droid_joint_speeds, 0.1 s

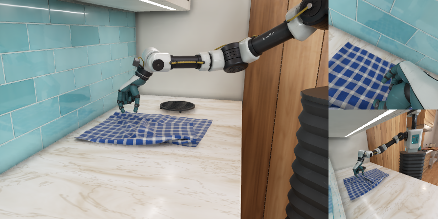R joints 9 60 74 49 -61 43, 432 -656 79, 8 24 -97, 64 -76 -14, 25, tips 15 20 124, 15 75 126, 6 44 74, -10 40 66, -22 39 59. Torso joints 459. Camera 825 321 376, -47 -84 -27, -87 49 0

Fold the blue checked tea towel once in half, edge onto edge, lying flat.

[-0.31, -0.17, 0.86, -0.68, -0.41, 0.74, 0.74, 0.000, 0.000, 0.000, 0.000, 0.000, 0.000, 0.000, 0.000, 0.000, 0.000, 0.000, 0.000, 0.000, 0.000, 0.000, 0.000]
